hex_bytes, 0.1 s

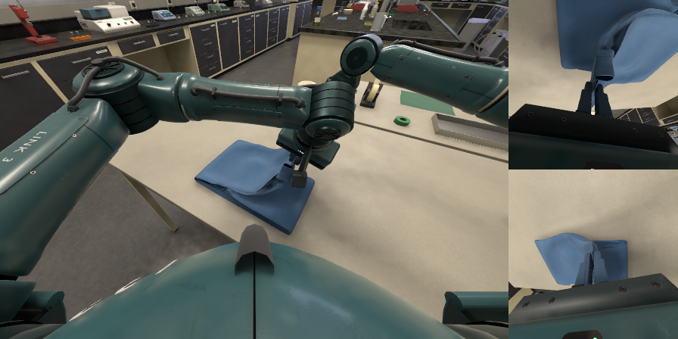R 160 298 403, -22 97 10, 84 24 -48, 5. L 107 305 312, 2 88 47, -84 -23 48, 8. Base. Head 0 48. Camera 452, 0 74 67, 100 0 0

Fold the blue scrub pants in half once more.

80585B8388378017FDEF481A7AD8377D27FD816F5D800800800800800
